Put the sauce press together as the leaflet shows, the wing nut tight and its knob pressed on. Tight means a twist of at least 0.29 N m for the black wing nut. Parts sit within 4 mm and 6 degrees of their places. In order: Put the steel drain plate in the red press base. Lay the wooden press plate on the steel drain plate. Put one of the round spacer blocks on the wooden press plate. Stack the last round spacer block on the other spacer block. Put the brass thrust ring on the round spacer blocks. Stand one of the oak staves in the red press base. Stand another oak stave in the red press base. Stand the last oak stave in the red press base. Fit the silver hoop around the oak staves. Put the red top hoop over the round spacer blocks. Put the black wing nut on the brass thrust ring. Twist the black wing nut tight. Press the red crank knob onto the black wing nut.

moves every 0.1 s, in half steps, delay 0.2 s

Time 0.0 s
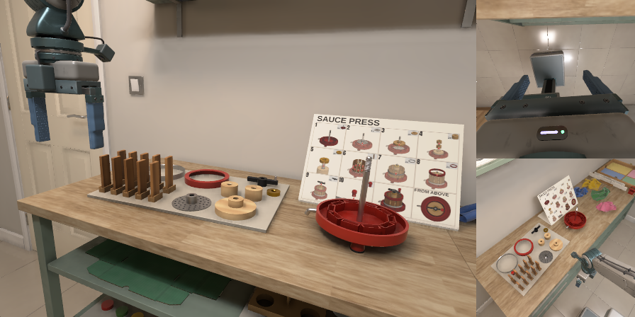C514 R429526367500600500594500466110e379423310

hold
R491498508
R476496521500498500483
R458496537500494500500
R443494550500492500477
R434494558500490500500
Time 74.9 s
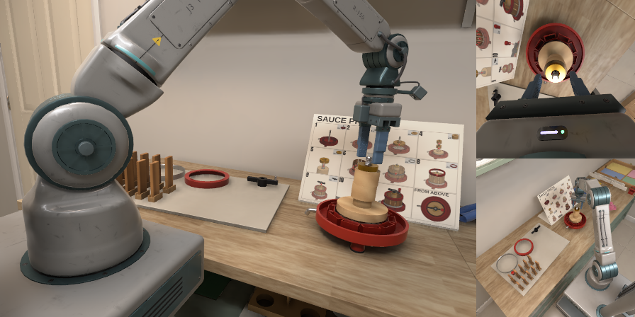C514 R576537410501600500509500400057e501447376

R430464540500480500503
R414474547500476500500
R407488551499474502491
R401500555499474502500
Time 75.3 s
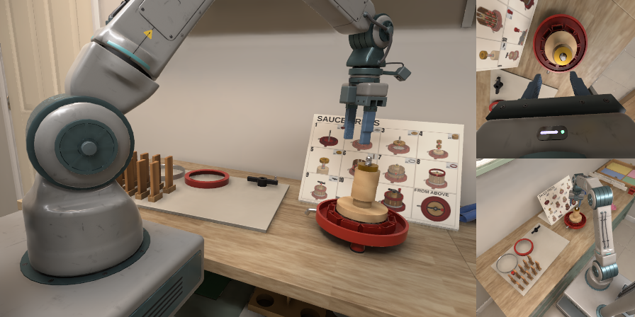C514 R567527415501600500518500402060e493441375

R399510557500474500496
R398516552500474500500
R399518548500474500496
R403518550500474500500
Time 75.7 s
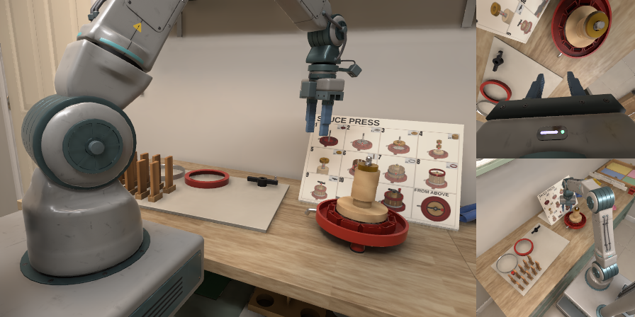C514 R546527427501600500537499407047e482436375

R403520550499474502496
R403522550499474502500
R401520549500474500496
R399516550500474500500
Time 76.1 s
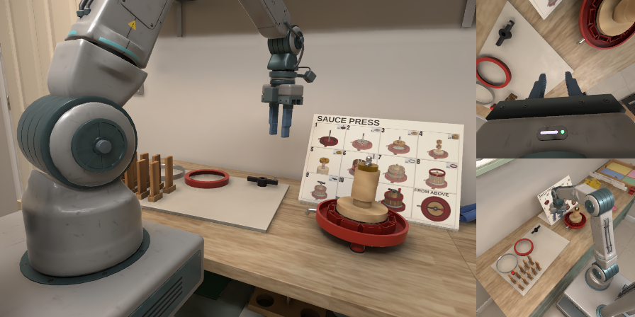C514 R525531438501600500555499416039e475433376

R397516548502474501495
R394520545501474503500
R396524539499474502500
R398528533500474500500
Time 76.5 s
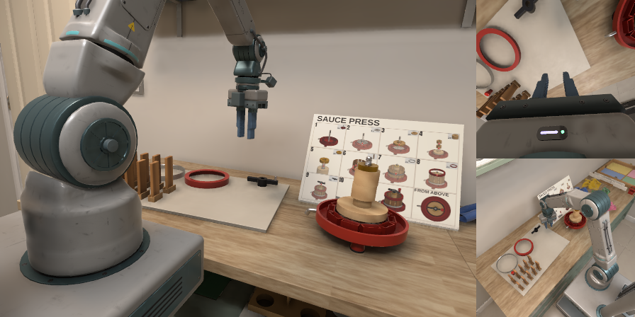C514 R503535449501600500570499428030e469433380

R399530529500474500500
R397530529500474500500
R396530533500474500500
R396530533500476500500e482514534
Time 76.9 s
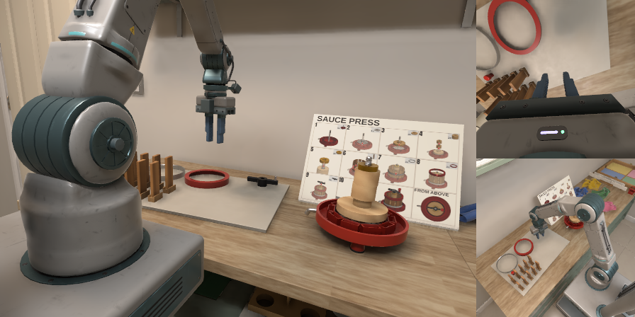C514 R481541456501600500582499443030e464434384

R401528530502476501500
R412526523502478501500
R432522513499484502500
R456518506
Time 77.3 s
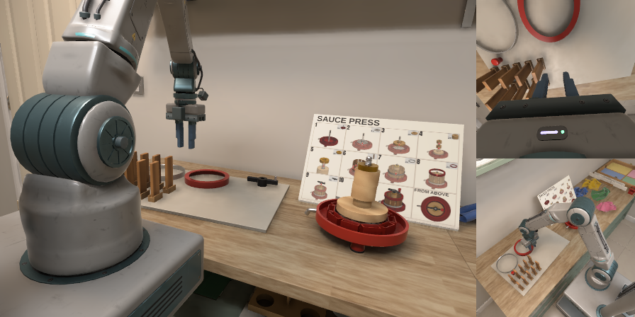C514 R459547463501600500592499460030e459437392

R477512501
R489506501
hold
R500500500
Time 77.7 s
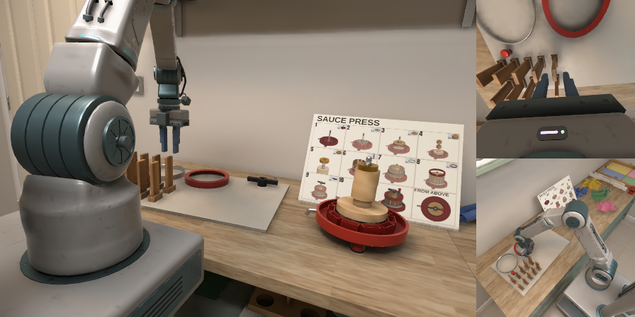C514 R448551465500600500594500466030e456439395

hold
hold
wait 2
R499512497
R499524496
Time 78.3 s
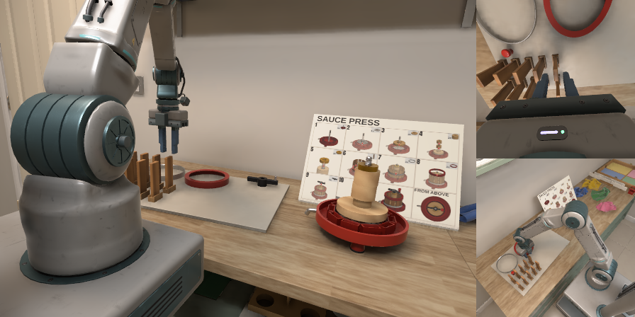C514 R447552465500600500594500466030e456439396

R499532496
R501532496
R501530498
R500524500
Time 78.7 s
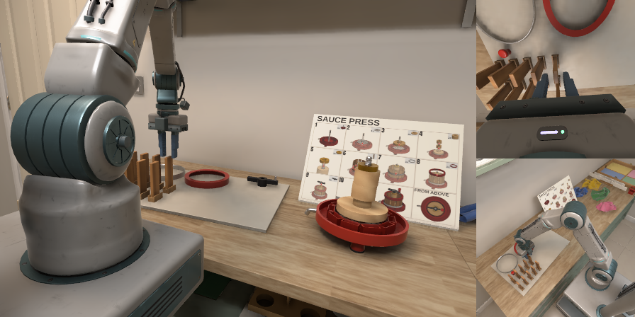C514 R447556464500600500594500466030e456441397

R500514500
hold
R500500500
R500500500500500500470
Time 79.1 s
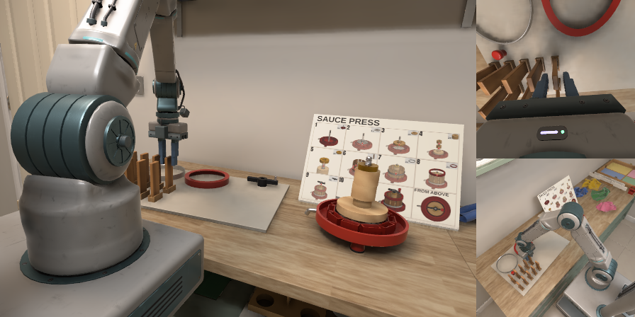C514 R447561464500600500594500466030e456443400

hold
hold
hold
hold
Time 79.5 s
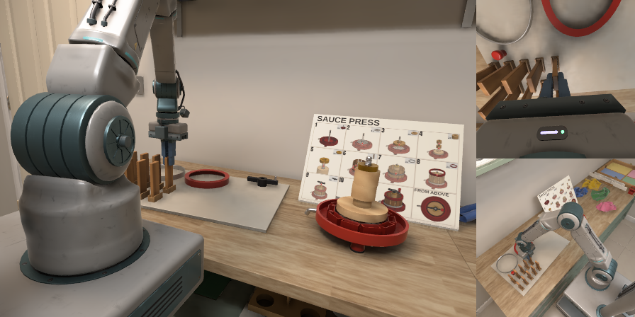C514 R447561464500600500594500466009e456443400

hold
R501478498
R503458499
R512444496
R528440492
R553440486500500500500
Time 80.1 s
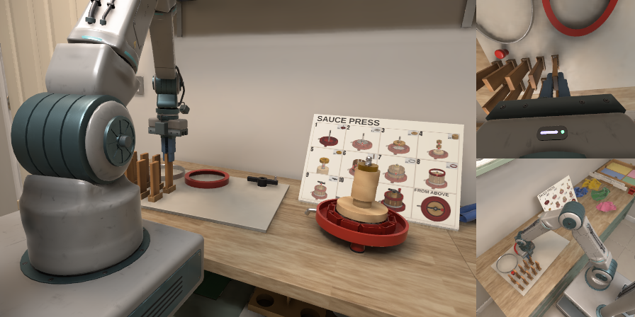C514 R447557464500600500594500466009e456441398

R574444481
R589454475
R596462473500502500500
R599470468
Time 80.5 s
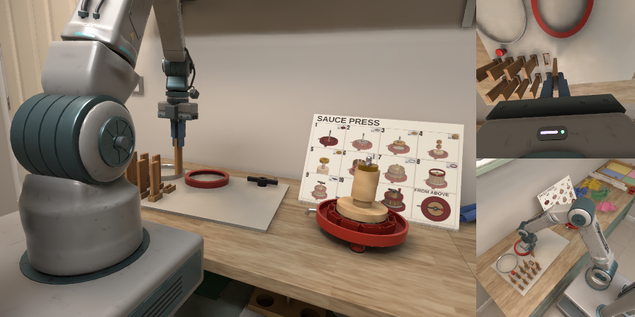C514 R458544461500600500594500466009e459435389

R600478466
R601482464
R601484462
R603484459
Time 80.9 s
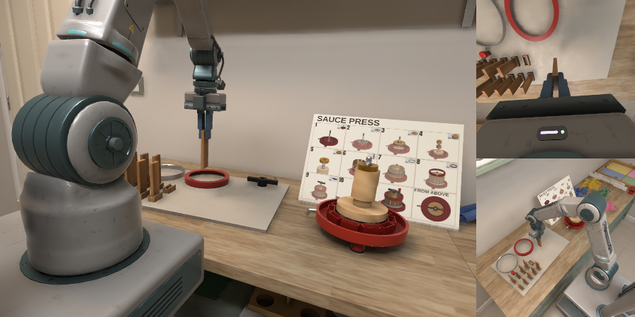C514 R479537455500600501594500466009e464432381

R603486457501502498500
R598490453
R590492446498502499500
R586494440
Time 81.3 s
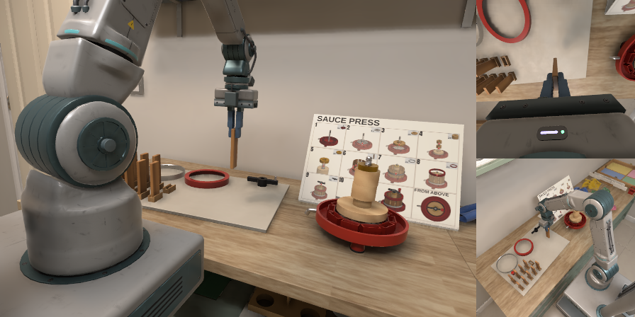C514 R501534446500600501594500465009e470431376

R582496437
R582494433500502500500
R581492428
R580490426
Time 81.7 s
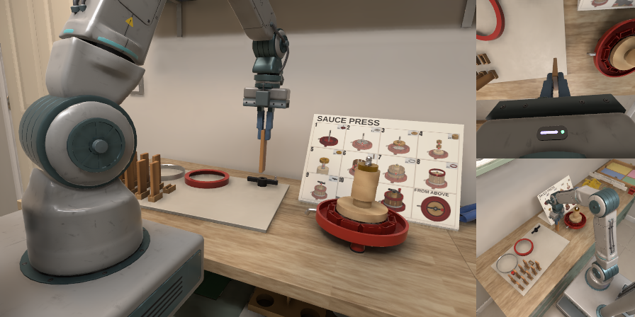C514 R520533433500600500593500464009e474431371

R577492427
R579494429
R582496433500502500500
R585498436
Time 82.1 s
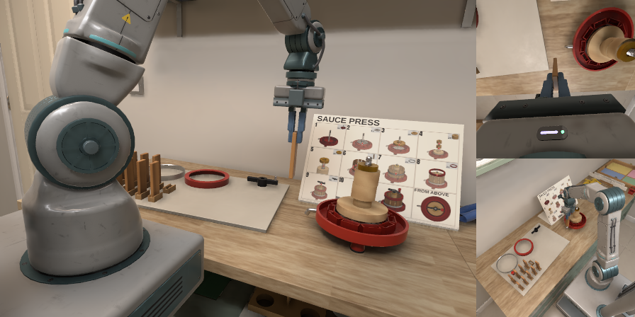C514 R537531418500600500593500463009e478431366

R589498437
R596498441
R601502450501502498500
R596514465
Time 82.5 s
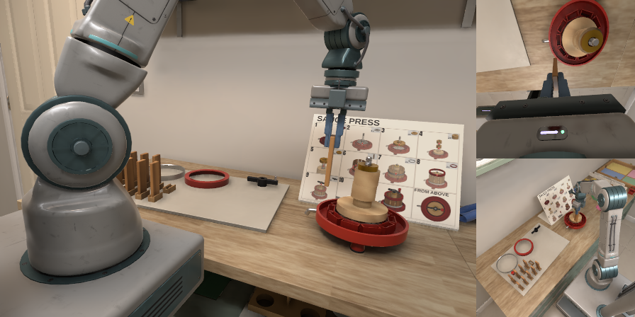C514 R555530403500600500593501463009e487434364

R589524479e569544502
R582536500
R578546520
R566552535498502499500
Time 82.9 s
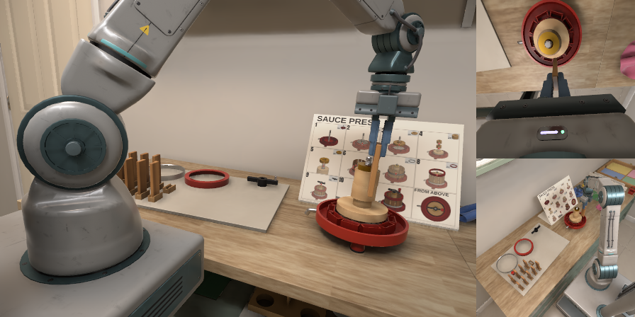C514 R576533395500600500593500462009e500441364

R552550541
R530540529501500498500
R514528515
R504514508
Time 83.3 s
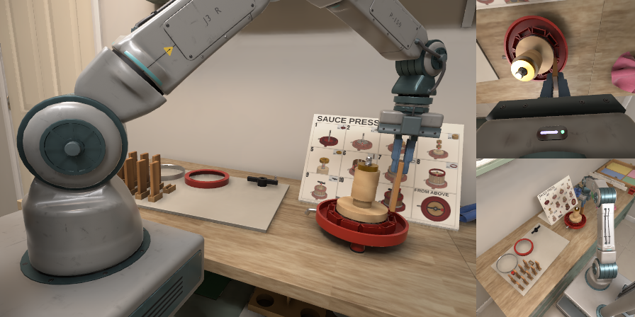C514 R591543401499600499592500461009e514455369

R502506507
hold
hold
R498500499
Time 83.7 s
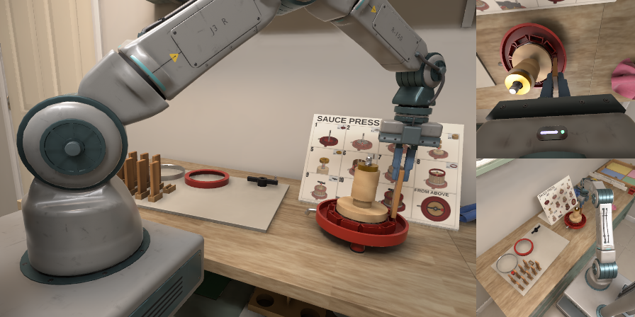C514 R593547403500600500592500461009e516458371

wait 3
R500502500
R501506503
R501508503
R500510500
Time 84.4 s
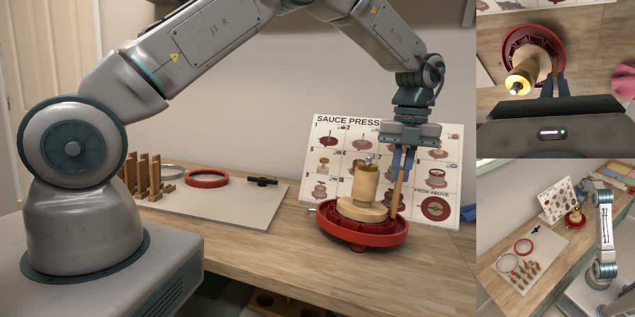C514 R592548403500600500592500461009e516458371

R498510499
R498510499
R499510502
R497510501
